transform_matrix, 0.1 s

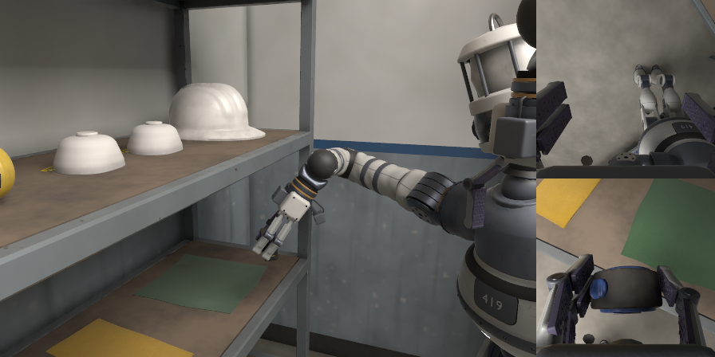R 397 -368 928, 54 -22 -81, -35 -94 2, 71. L 339 220 1134, 0 0 -100, 0 -100 0, 120. Camera 749 501 1309, -38 -90 -23, -92 39 0
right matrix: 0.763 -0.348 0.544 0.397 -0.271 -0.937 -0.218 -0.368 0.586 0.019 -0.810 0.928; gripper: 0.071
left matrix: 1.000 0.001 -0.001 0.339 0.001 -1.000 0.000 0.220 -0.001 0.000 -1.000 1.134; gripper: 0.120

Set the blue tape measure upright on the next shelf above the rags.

right matrix: 0.807 -0.216 0.549 0.382 -0.175 -0.976 -0.127 -0.317 0.564 0.006 -0.826 0.962; gripper: 0.061
left matrix: 1.000 0.001 0.001 0.339 0.001 -1.000 0.000 0.220 0.001 0.000 -1.000 1.134
